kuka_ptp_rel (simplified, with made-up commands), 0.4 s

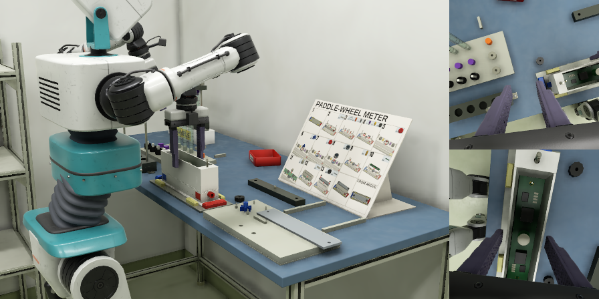R joints 109 4 -107 102 -74 72 5, 354 44 104, 0 0 -100, 100 -4 0, 76. L joints 103 72 -72 134 99 -97 53, 373 262 250, 33 -6 -94, -18 -98 0, 44. Torso joints 384. Base. Camera -457 -1385 550, 54 81 -24, 83 -55 -1

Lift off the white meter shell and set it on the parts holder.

R: PTP_REL {A1 0.29, A2 0.11, A3 0.34, A4 0.00, A5 0.34, A6 0.34, A7 -0.10}
R: GRIP(49.2)
